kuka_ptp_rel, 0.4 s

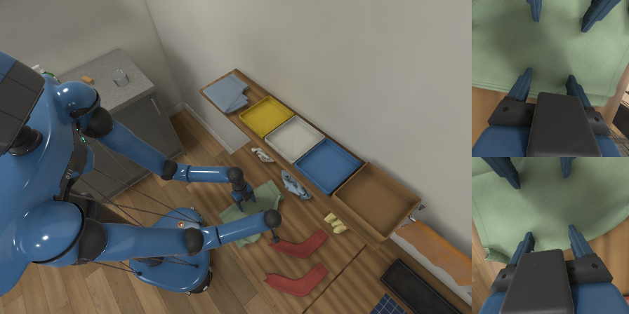R joints -1 31 62 17 -100 -109, 594 -143 21, -12 28 -95, 93 37 -1, 70. L joints -23 22 78 13 -86 -44, 554 -42 22, 11 -29 -95, -93 -37 0, 70. Torso joints 659. Base. Camera 489 -466 1138, 6 54 -84, 97 -24 -9

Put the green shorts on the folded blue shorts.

R: PTP_REL {A1 0.02, A2 0.50, A3 -2.09, A4 -0.05, A5 1.41, A6 -0.46}
L: PTP_REL {A1 0.00, A2 0.24, A3 -1.76, A4 0.04, A5 1.37, A6 -0.30}
